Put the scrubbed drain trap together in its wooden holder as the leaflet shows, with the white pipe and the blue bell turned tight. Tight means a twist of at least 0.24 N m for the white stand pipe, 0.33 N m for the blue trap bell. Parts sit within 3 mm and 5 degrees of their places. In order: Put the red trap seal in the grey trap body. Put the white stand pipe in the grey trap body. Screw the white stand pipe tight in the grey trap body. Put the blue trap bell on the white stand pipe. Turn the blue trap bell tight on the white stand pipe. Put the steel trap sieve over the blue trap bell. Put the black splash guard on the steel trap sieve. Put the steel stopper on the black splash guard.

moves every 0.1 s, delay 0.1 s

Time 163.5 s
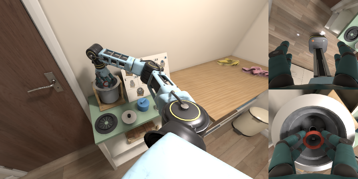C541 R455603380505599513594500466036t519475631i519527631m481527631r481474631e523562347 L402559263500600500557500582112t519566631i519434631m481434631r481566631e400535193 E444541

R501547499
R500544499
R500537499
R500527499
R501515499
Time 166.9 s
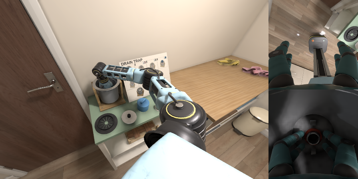C541 R455626380504599514594500466045t519470631i519532631m481531631r481470631e525570346 L402559262500600500557501582112t519566631i519434631m481434631r481566631e400535192 E444541

Rr500495500
Rm500503499
hold
R499491497m500504499
R499481497r500495500
R499466496498500501500
R500453496494500502500m500505500
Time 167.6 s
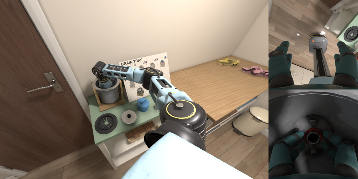C541 R455625380504599513594500466045t519470631i519532631m481530631r481470631e525570346 L402559262500600500557501582112t519566631i519434631m481434631r481566631e400535192 E444541

R500443496491498503500m500505500r500494499
R501438496490495503500m500506500
R506440495491490502500m500503500r500497500
R513446494494484501500t500499500m500498500r500502500
R524454490497479500500r500504501
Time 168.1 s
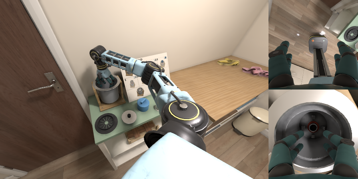C541 R455602379500600503596501471045t519470631i519532631m481535631r481465630e524563348 L402559262500600500557500582112t519566631i519434631m481434631r481566631e400535193 E444541

R535463486499475500500m500497500
R546474482500471500500t499495500i500503500m500501500r500499500
R554486479500468499500
R559495479500465499500
R559501480499464499500
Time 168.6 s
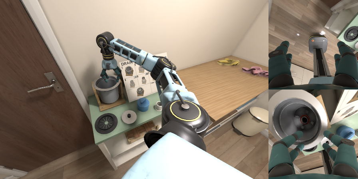C541 R470588373499600501600501507051t518466631i519533631m481533631r481467631e538558348 L402559263500600500557500582112t519566631i519434631m481434631r481566631e400535193 E444541

R559507481499464499500
R557511481499464499500
R556515482499464499500
R555517483499464499500
R555519484499464499500
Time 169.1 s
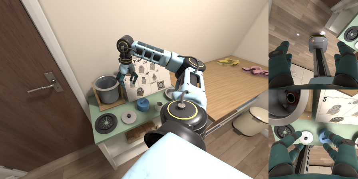C541 R494591366499600501582500557053t518465631i519534631m481534631r481466631e564554340 L402559263500600500557500582112t519566631i519434631m481434631r481566631e400535193 E444541

R555520484499464499500
R555522485499464499500
R556525486499464499500
R556528487499465499500e532486456
R557530488499467500500e529491455
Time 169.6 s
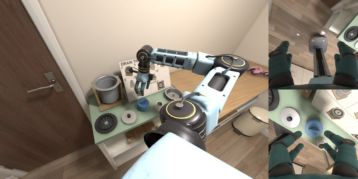C541 R517600360500600500542500591053t518465631i519534631m481534631r481466631e584544323 L402559263500600500557500582112t519566631i519434631m481434631r481566631e400535193 E444541

R556532490500471500500
R556533492500477500500
R549532494500484499500
R537528497
R523521498
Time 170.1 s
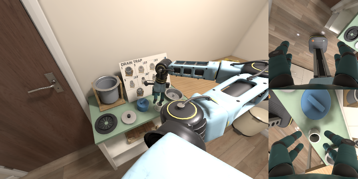C541 R540615357499600500504500600053t518465631i519534631m481534631r481466631e594541305 L401560263500600500557500582112t519566631i519434631m481434631r481566631e399536193 E444541

hold
hold
hold
hold
R500506500t500502500i500497500m500497500r500503500
R499512501t500506500i500491499m500492499r500508499
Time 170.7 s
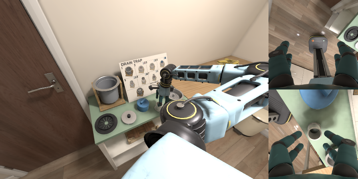C541 R546620357500600500501500600053t518465631i519534631m481534631r481466631e594541303 L401560263500600500557500582112t519566631i519434631m481434631r481566631e400536193 E444541

R499518501t500502500i500497500m500497500r500503500
R500519500t500506499i500491498m500491499r500509499
R500519499t500501500i500501500m500501501r500499501
R500516499e499507506
R501510499i500504501e500505503
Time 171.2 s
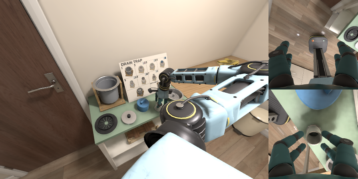C541 R546627357500600500501500600040t518471630i519527630m481527630r481473630e593541306 L401560263500600500557500582112t519566631i519434631m481434631r481566631e400536193 E444541

hold
Rm500501500
Rt500505500i500495500m500495500r500505500
hold
Ri500495500m500495500r500505500
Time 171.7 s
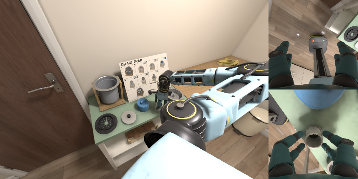C541 R546630357500600500501500600043t518471631i519530631m481530631r481470631e593543307 L401560263500600500557500582112t519566631i519434631m481434631r481566631e400536193 E444541

Rt500504500i500495500m500494500r500505500
Rt500504500i500495500m500494500r500506500
Rt500504500i500495500m500494500
Rt500499500i500495500m500499500r500506500
Rt500503499i500495498m500494498r500505498
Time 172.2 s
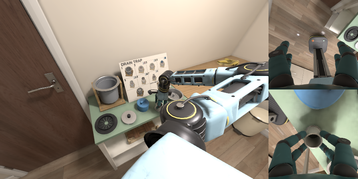C541 R546630357500600500501500600031t518476631i519523631m481523632r481477631e593543307 L401560263500600500557500582112t519566631i519434631m481434631r481566631e400536193 E444541

Rt500507498i500489496m500488496r500511496
Rt500512497i500484494m500482494r500516494
Rm500483494r500516494
hold
hold
R500490499
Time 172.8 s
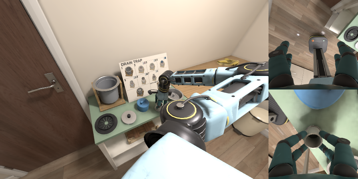C541 R546630357500600500501500600028t518478631i519521631m481521631r481479631e593543307 L401560263500600500557500582112t519566631i519434631m481434631r481566631e400536193 E444541

R500481499
R500469499
R500463498
R500464498
R500470499
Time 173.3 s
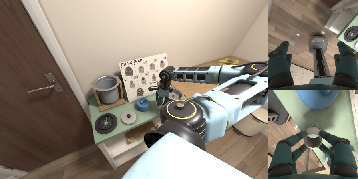C541 R546622357500600500501500600028t519478631i519521631m481521631r481479631e594541304 L401560263500600500557500582112t519566631i519434631m481434631r481566631e400536193 E444541

R499481499e502502496
Re501503499
hold
hold
hold
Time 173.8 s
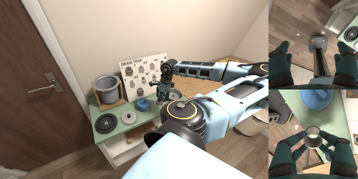C541 R545614357500600500501500600027t519478631i519521631m481521631r481479631e595540302 L401560263500600500557500582112t519566631i519434631m481434631r481566631e400536193 E444541

R495490500500498500500
R487480502500495500500
R474470506500492500500
R463464509500489500500
R454461511500486500500
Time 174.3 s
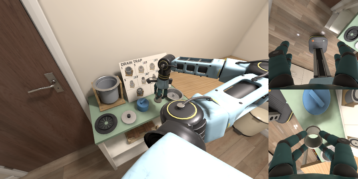C541 R540607359500600500495500600027t519478631i519521631m481521631r481480631e594540304 L401560263500600500557500582112t519566631i519434631m481434631r481566631e399536193 E444541

R449460511500484501500
R445463511500483501500e472514548
R443466511500482501500e464518552
R441469512500482500500
R441470512500481500500
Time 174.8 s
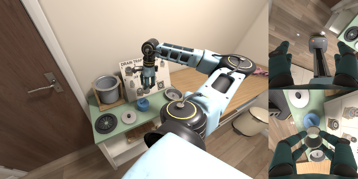C541 R521593364500600499474501597027t519478631i519521631m481521631r481480630e584544322 L401560263500600500557501582112t519566631i519434631m481434631r481566631e400536193 E444541

R440473513500481500500
R439476514501481501500
R437479514501481501500
R436482513501481501500e429516531
R434486513501482500500e429505523 Le500500501
